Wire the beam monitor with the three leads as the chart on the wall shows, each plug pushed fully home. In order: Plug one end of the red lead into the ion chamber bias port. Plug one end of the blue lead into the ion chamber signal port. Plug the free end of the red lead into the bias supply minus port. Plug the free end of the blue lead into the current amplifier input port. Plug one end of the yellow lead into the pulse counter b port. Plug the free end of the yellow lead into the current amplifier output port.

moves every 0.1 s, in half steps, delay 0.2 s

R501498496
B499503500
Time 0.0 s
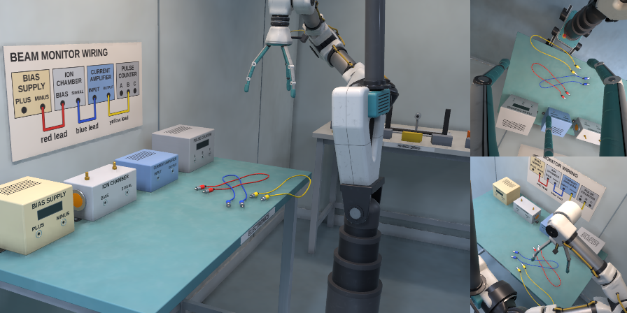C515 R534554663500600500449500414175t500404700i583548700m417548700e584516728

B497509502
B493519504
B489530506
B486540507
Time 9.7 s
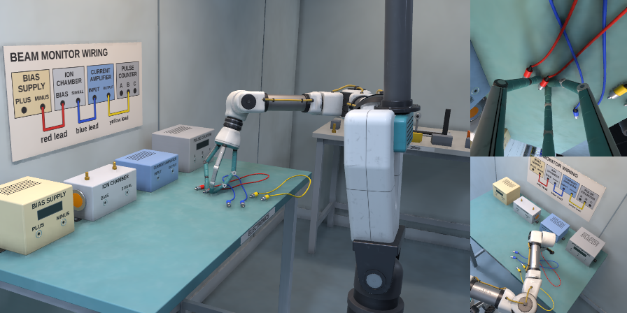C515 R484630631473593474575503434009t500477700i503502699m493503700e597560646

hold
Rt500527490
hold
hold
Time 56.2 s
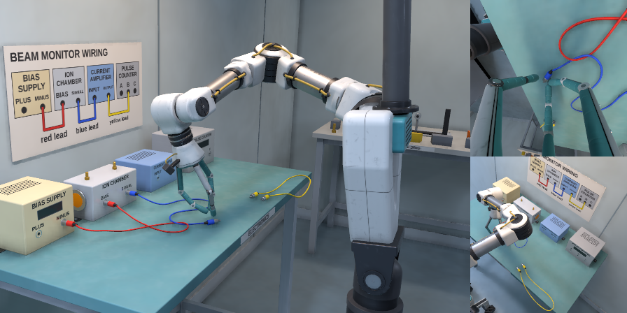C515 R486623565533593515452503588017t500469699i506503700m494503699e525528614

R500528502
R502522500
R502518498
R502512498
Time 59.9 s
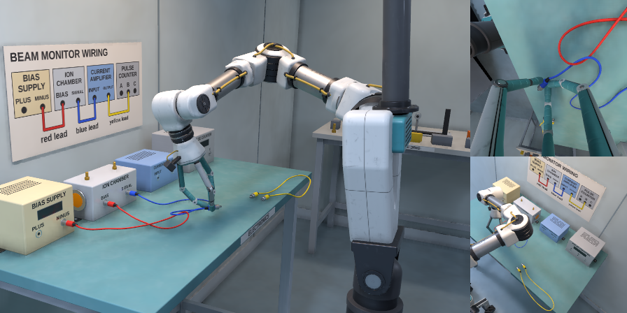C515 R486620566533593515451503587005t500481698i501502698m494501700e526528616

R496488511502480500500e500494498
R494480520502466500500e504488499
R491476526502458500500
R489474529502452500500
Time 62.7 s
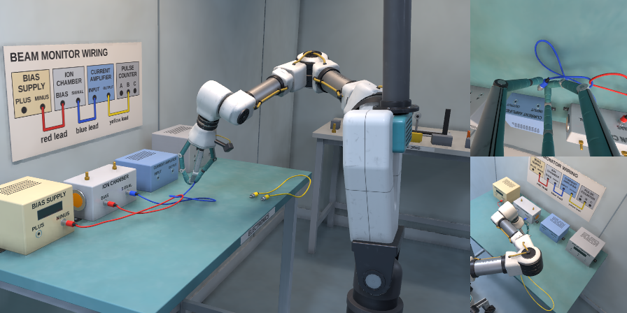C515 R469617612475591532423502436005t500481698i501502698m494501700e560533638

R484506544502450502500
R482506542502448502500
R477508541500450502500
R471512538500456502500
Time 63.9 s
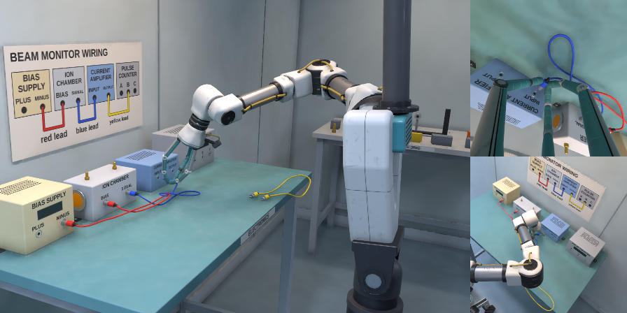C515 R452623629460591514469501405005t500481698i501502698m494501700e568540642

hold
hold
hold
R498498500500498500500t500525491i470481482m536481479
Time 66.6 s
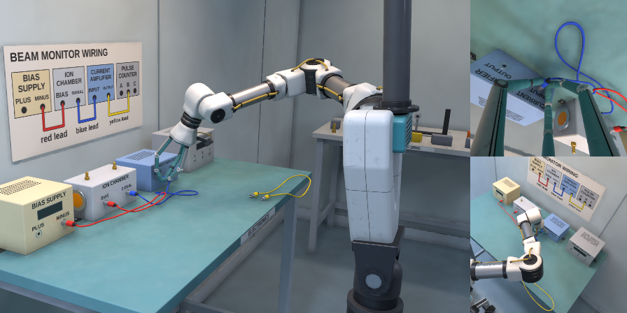C515 R446622631460591514470501405004t500482697i500503698m495502700e563539641

Rt500491501
Rt500499501
Rt500503502i500498499
Rt500505501i501497499
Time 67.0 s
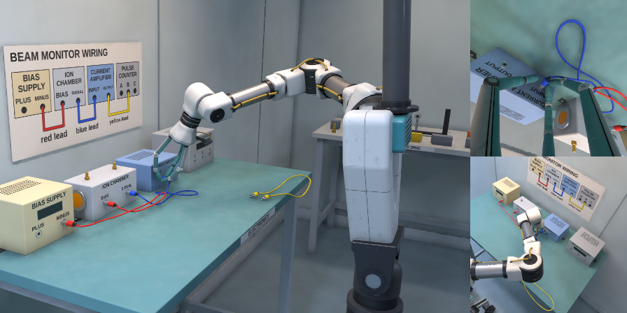C515 R446622632459590514470501405018t500467697i505504700m494503700e563539641

Ri501496499
Ri501495499
hold
Ri500495500
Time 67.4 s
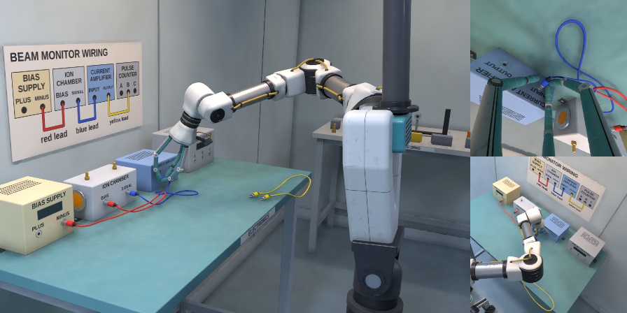C515 R446622632459590514470501405016t500471699i506504699m494503700e563539641

hold
Ri499496501
hold
R504484497i499497500
R507462497i500498498
R513442495i500498497e515478501
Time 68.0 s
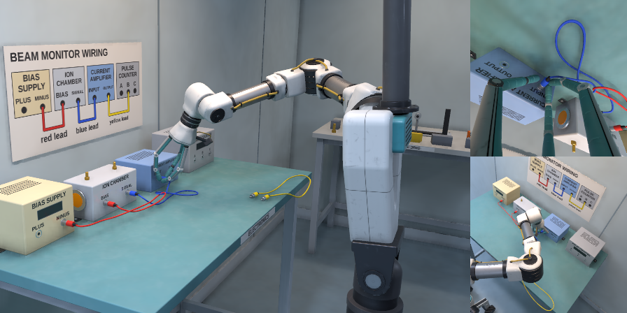C515 R446622631459590514470501405015t500471699i506503701m494503700e563539641

R521430494i499498496e524472499
R539440490500492500500i499501499
R561458490500478498500t500499500i500502501
R582476492500466498500t500498501i500502502
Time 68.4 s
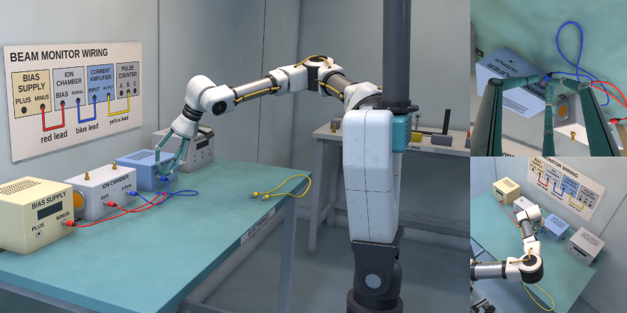C515 R447616631459590514470501405015t500471699i506501698m494503700e566536641

R592488492500456498500
R594494492502452498500
R592498490501450496500e594522510
R592498492501450496500e589520505
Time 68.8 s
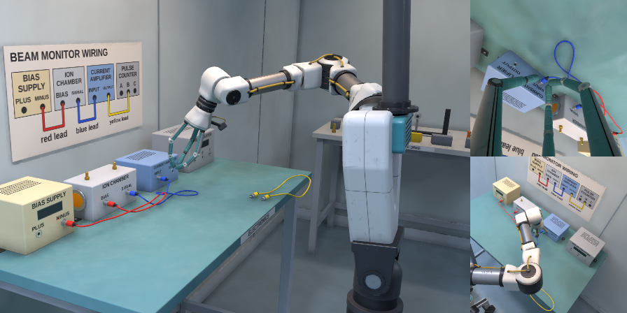C515 R458610630458591508485501401017t500469699i506503699m494503700e578536644

R592498492501452496500e592522503
R592498492501452496500e587524499
R590498493501452496500
R588496491502450498500
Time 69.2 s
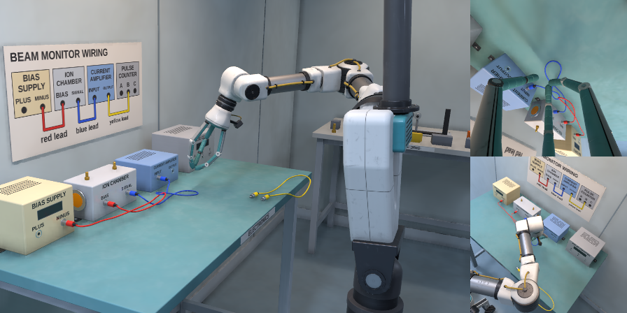C515 R473610629459591497512502401017t500469699i506503699m494503700e594540645

R590496491502450498500
R590498491502450498500
R590498493501450496500
R590502493501450496500
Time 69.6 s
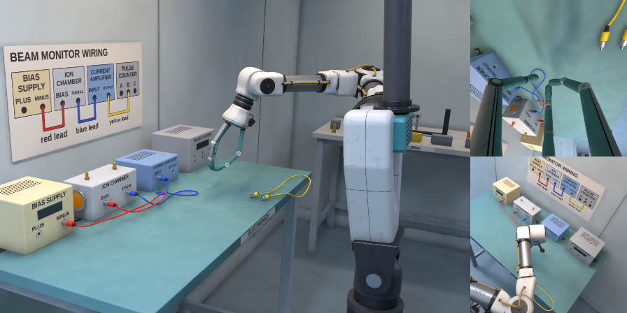C515 R487610627462592487539503408017t500469699i506503699m494503700e607544645

R586508494501450496500
R584516494502450498500
R582528494502450498500
R578538493502454498500
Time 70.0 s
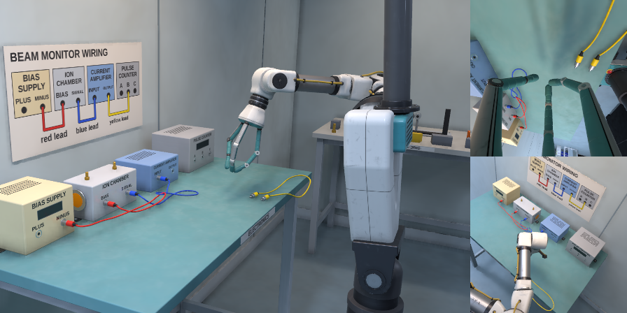C515 R500610626468592479560503420017t500469699i506503699m494503700e618549643

R576546492502462498500
R562542492502474498500
R540526494
hold
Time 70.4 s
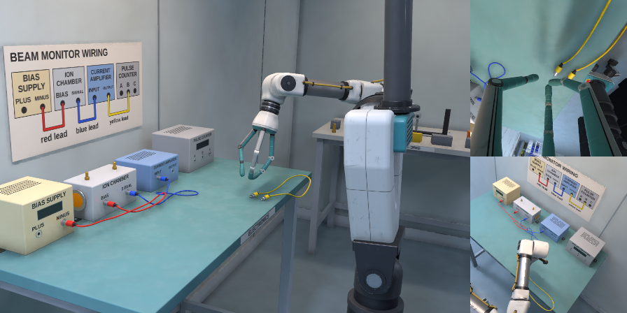C515 R514615624475593472579503439017t500469699i506503699m494503700e626554640

hold
hold
hold
R502514498500498500500
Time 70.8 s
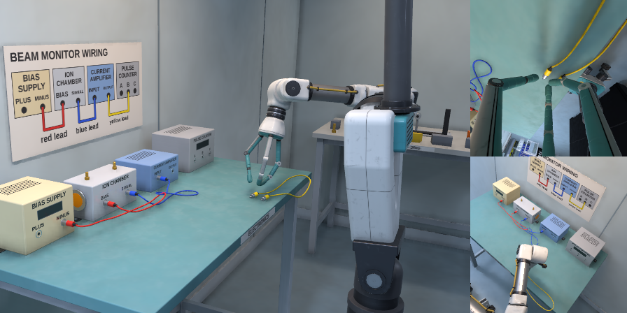C515 R520620624478593471584503446017t500469699i506503699m494503700e629556639

R500530498
R502544498
R501546496500498500500
R501538496
R501528496
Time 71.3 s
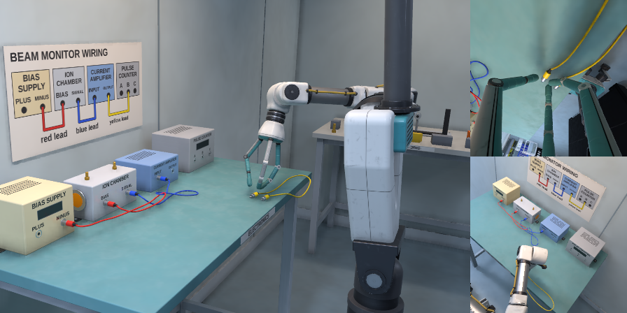C515 R520624624479593470584502447017t500469699i506503699m494503700e629556639

R502520498
R502516498
R502510498
Ri502501501m501500499
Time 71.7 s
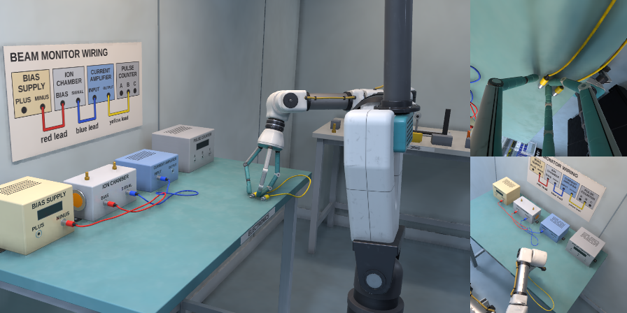C515 R520630624479593470585502447017t500469699i506503699m494503700e628556639

Ri504502503
Rt500499500i506502504
Rt500498501i508502505
R501506496500500500500i509503505
Ri511503506
Ri514504505
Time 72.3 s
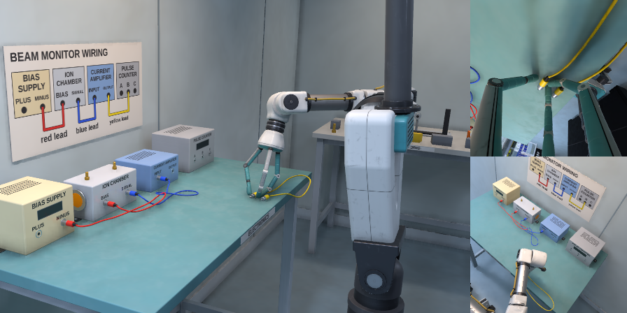C515 R520630624478593470585503447016t500469699i503502698m493503700e629556639

Rt500506499i499499500m505498499
Rt500507499i499499500
hold
R501506496t500505500
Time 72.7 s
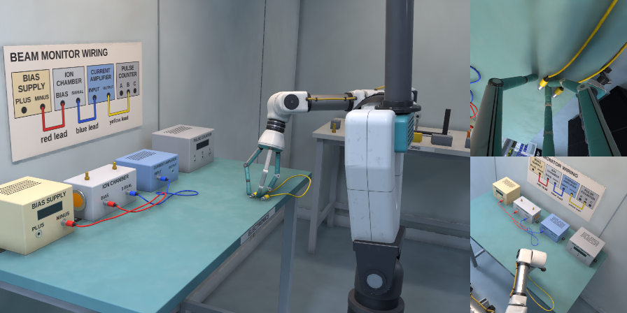C515 R520630624478593471585503447016t500469700i503502699m493503700e629556639

hold
Rt500505500
Rt500505500
Rt500505500i502500501
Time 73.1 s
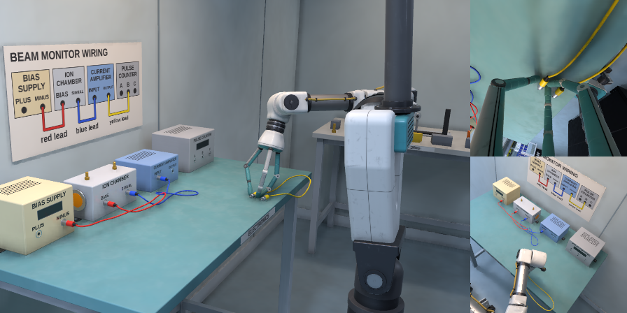C515 R520630624478593471585504447011t500474699i502502699m493503700e629556639

Rt500505500
Rt500501499i500499500
Rt500512496i487492494m517491492
Rt500523492i474484486m530484484
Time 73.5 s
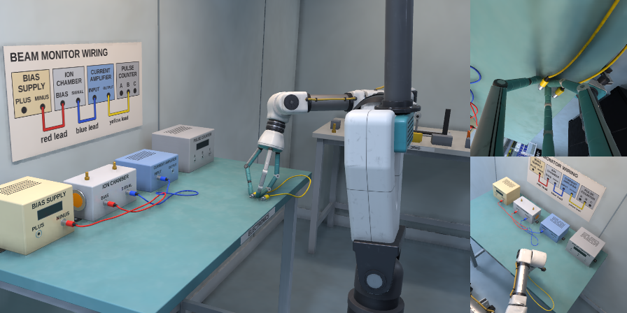C515 R520630624477593471585504447009t500477700i502502699m493503700e629556639

R501504496t500530489i466480479m539479477
R501498496m538480477
R501490496
R501484496t500527490
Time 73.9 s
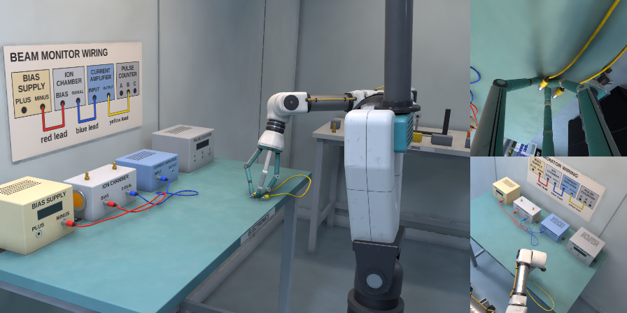C515 R520631624478593471585504447005t500480698i501501698m494501700e629556639

R501478496t500524492i471482483m535483480
R501468496t500518495i478486488m528486486
R502458498
R500450498m528486485
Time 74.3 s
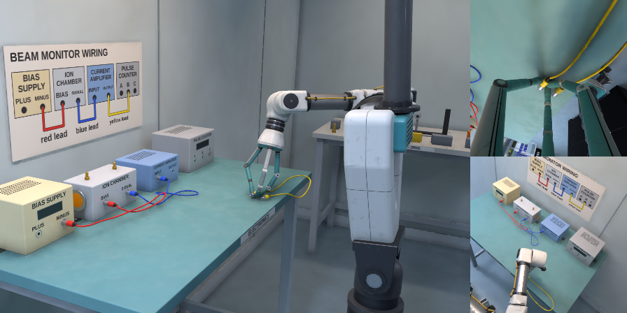C515 R520629624478593470585503447005t500481698i500502698m494501700e629556639

R502448498
R500460498
hold
hold
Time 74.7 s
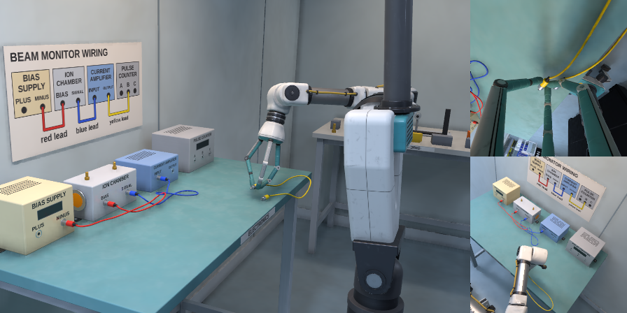C515 R520622624478593470585503447005t500480698i501502698m494501700e629556639

hold
hold
R487494507500510500500
R471492520500520500500
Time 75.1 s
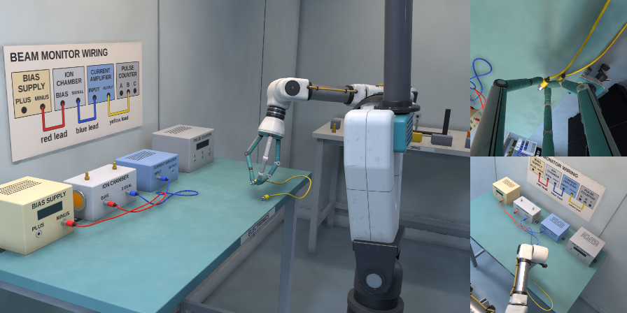C515 R520620624478593470585503447005t500480698i501502698m494501700e629555639

R450488536498532500500
R438486547498542500500
R429484552498548502500
R427484557498550502500
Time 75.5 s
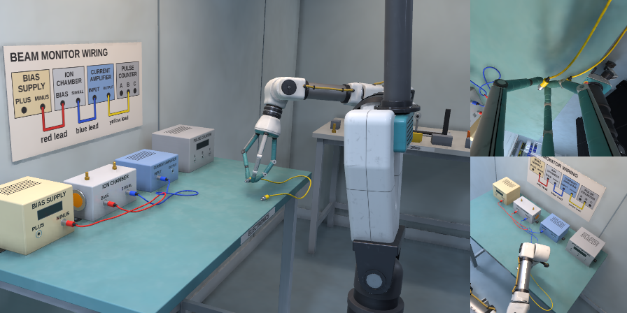C515 R515619628475593472578502438005t500480698i501502698m494501700e626554640

R428484561499550504500
R431486566499550504500
R441488573499550504500
R448492579499550504500
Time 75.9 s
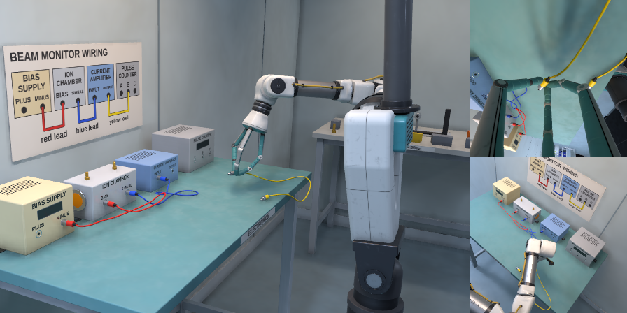C515 R503617638468592479558502419005t500480698i501502698m494501700e620552642

R459496583499550504500
R470498589499550504500
R483500591501550504500
R495500591501550504500e496498503
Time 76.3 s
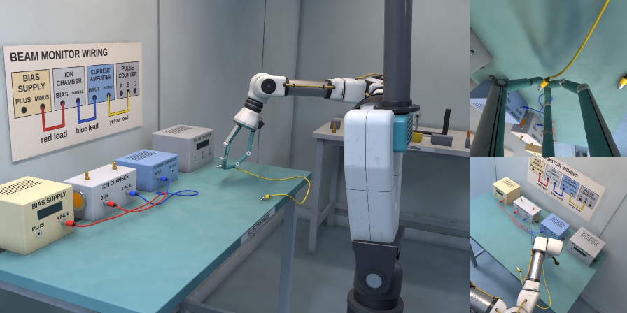C515 R495616650462591486537501407005t500480698i501502698m494501700e614550644

R506502593501550504500e502498502
R512502593501552504500
R514504595501552504500
R512508593501550504500
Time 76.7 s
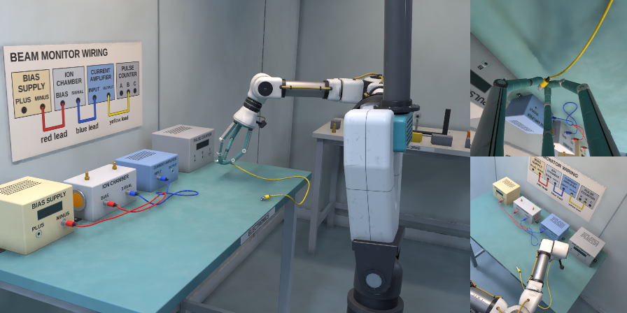C515 R492617667458591497510501401005t500480698i501502698m494501700e613550644

R508510592501550504500
R498512586501548504500
R479514573500536502500
R462514558
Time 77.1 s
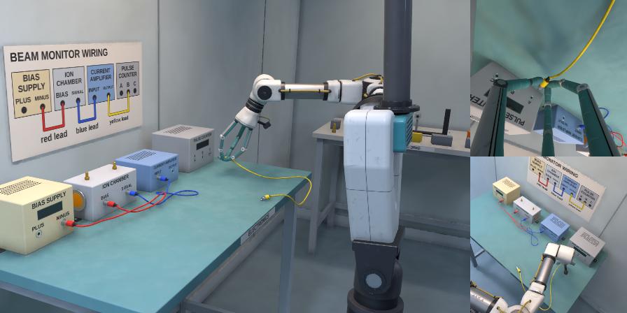C515 R494618685457590510478500402005t500480698i501502698m494501700e613551644

R449516542502508500500
R447516531e434488507
R453510521e440488505
R462504515
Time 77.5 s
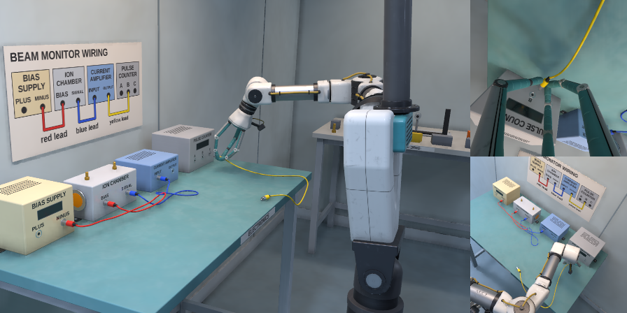C515 R489621696458590515466500406005t500480698i501502698m494501700e605550645

R475498509
hold
hold
hold
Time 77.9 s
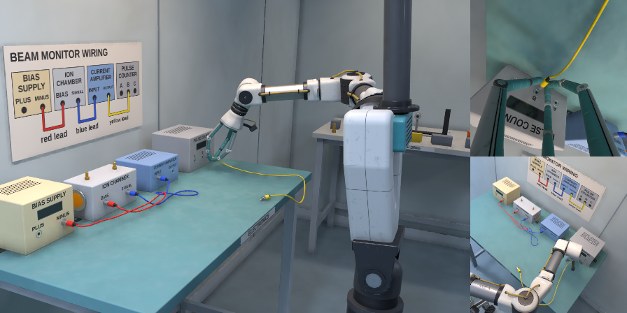C515 R483623699459590516466501406005t500480698i501502698m494501700e597548646

hold
hold
R496498499t500524491i471482482m535482480
R490500502500502502500t500526491i469481482m536481479
R486498503i469481481m537481478
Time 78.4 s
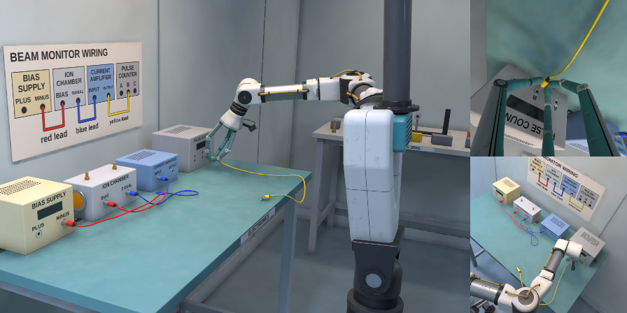C515 R482623699458590516466501406005t500480698i501502698m494501700e596548646

R486498503t500525491
R488494502
R488494502
R486492503
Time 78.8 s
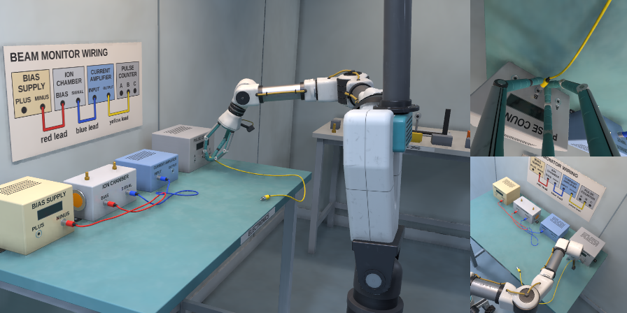C515 R480623700458589516465501406005t500481698i500502698m494501700e594548646

R486492503
R485492505t500527490i467479479m539480476
R483494505t500531487i462477475m543477472
R480496504t500535485i458475471m546475468
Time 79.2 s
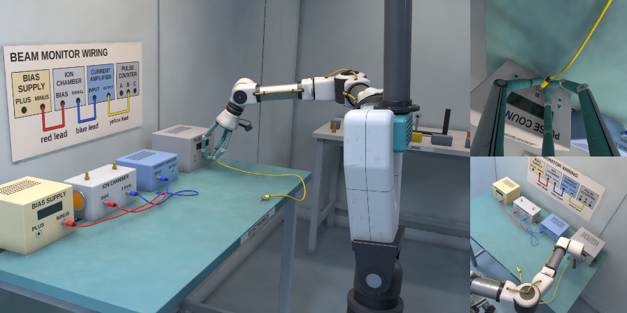C515 R478623700458589516465500406005t500481698i501502698m495501700e592548646

R478496504t500536485i456474469m548474466
R482494503t500535485i456473468
hold
R494494499502498502500
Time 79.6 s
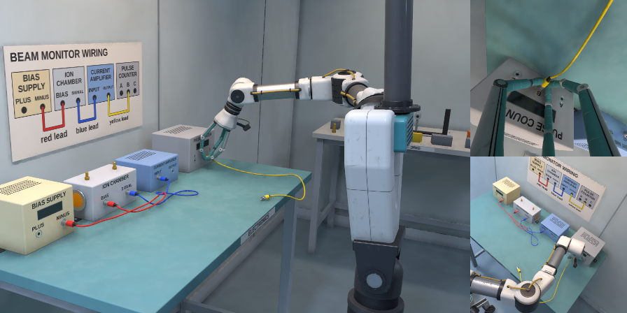C515 R477623701459590516465501406004t500482697i501502698m496502699e589547646

R497494496
R499494496
hold
hold
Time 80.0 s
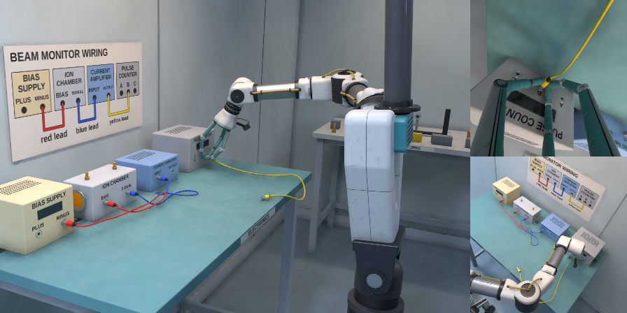C515 R477622701459590516465501406004t500482697i501502698m496502700e589547646

hold
Rt500486500i505501502m499501500
hold
Rt500486500
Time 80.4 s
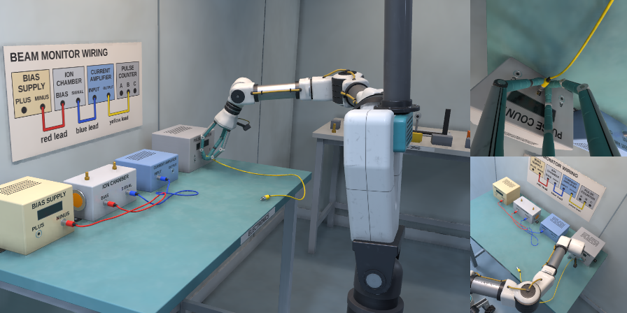C515 R477622701458589516465501406004t500482697i501502698m495502700e590547646

Rt500492501m499502500
Rt500502500i499500500m497503500
Rt500505500m496503500
Rt500506500m495503501
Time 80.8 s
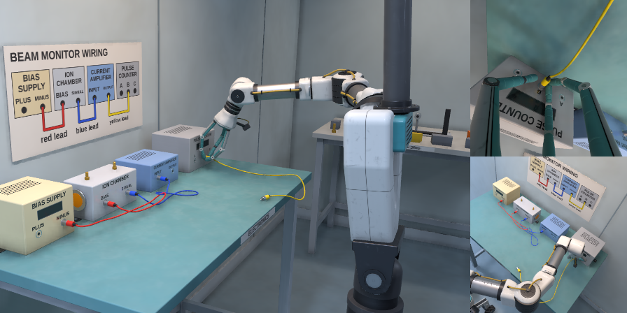C515 R477622701458589516466501406018t500467697i507504700m496503699e590547646

Rm493502501
Rm493501502
Rm492500503
R499496496m492499503
Ri498499499m493498503
Rm494497502
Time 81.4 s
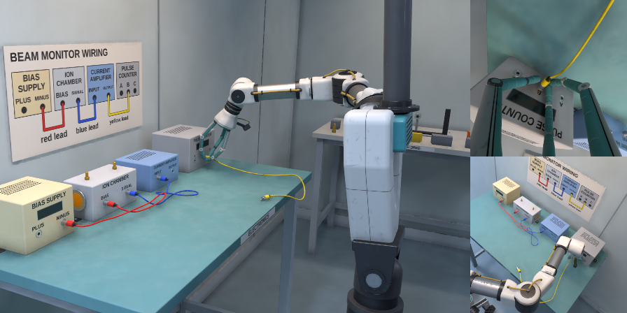C515 R477622701458589516466501406015t500473697i506504700m494504700e590548646

Ri499499499m496497501
R504486497m498497499
R511464494m499497498
R523446481i500500501m500498497
R536436463500498500500i501500501m501501497
R546448442500488498500t500498501m502503499
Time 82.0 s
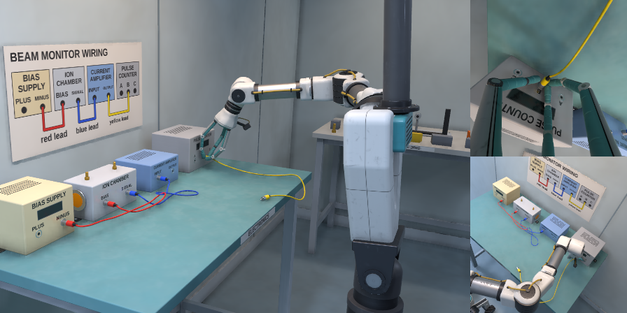C515 R477622701458589516466501406014t500473697i505503699m493502700e591547646

R552468423500474498500t500497502m501503502e568502495
R558486411499460496500t500497502
R561494405499452496500t500498501i499500499
R561498405499448496500
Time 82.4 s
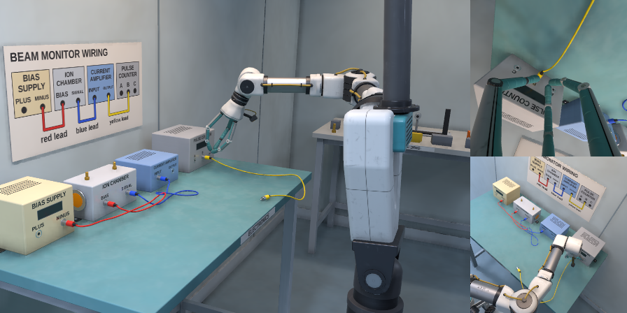C515 R483613693457589515471502404015t500471698i506503700m494503698e600547646

R559498405499448496500
R557500406499448496500
R557496406499448496500
R557496406499446496500
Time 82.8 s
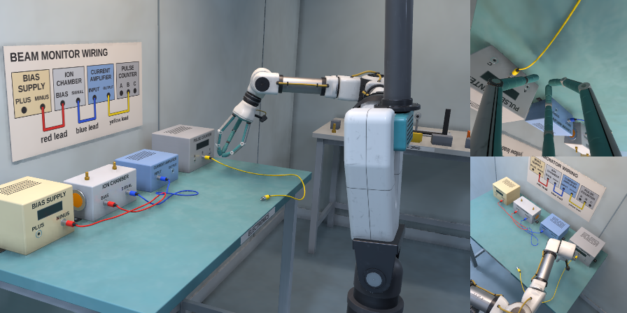C515 R493612678457590503497502400017t500469699i506503699m494503700e612549644

R557496405501446496500
R557496406501448496500
R557498404501448496500
R557500406501448496500
